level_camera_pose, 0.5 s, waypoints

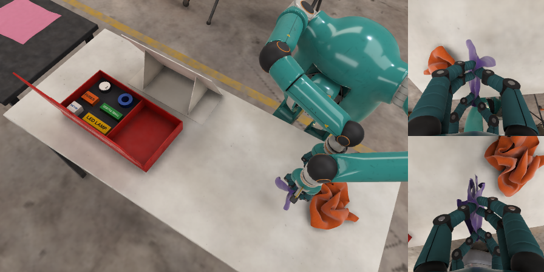R 416 854 329, -6 100 -8, 74 -1 -68, 0, tips 0 -8 145, 12 9 144, -12 6 147. L 354 856 263, 8 99 7, -73 1 68, 0, tips 0 6 142, 12 -8 145, -12 -8 145. Base. Camera 1041, 5 88 47, 100 -6 0
R604713332494600492574499432000t500500500i500500500m500500500 L588714316508599507427501568000t500500500i500500500m500500500 B500500500

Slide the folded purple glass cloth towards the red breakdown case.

R605713332495600492573499432000t500528483i500482491m500475486 L588714315508599506427502568000t500480488i500516492m500518491
